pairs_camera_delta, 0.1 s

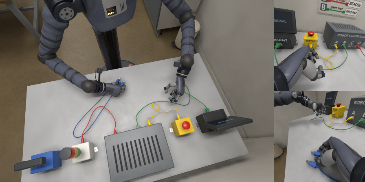R -97 -42 895, 33 -28 90, 86 47 -17, 6, tips 16 31 124, 15 62 126, 6 43 74, -10 40 66, -22 39 60. L 174 31 804, -66 53 54, -40 -85 34, 14, tips 17 -27 106, 17 -68 108, 6 -44 74, -10 -40 66, -21 -40 59. Base. Camera 826, 2 -38 -92

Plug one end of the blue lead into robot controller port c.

R: position x=+0 y=+0 z=+2 rotation rx=+0.0 ry=-0.2 rz=+0.1 grip=-6 thumb thumb_x=-1 thumb_y=+4 thumb_z=+0 index index_x=+0 index_y=-6 index_z=+0 middle middle_x=+0 middle_y=+0 middle_z=+0 ring ring_x=+0 ring_y=+0 ring_z=+0 little little_x=+0 little_y=+0 little_z=+0 | L: position x=+0 y=+0 z=+0 grip=-1 thumb thumb_x=+0 thumb_y=+0 thumb_z=+0 index index_x=+0 index_y=+0 index_z=+0 middle middle_x=+0 middle_y=+0 middle_z=+0 ring ring_x=+0 ring_y=+0 ring_z=+0 little little_x=+0 little_y=+0 little_z=+0 | base forward=+0 left=+0 turn_left=+0.0
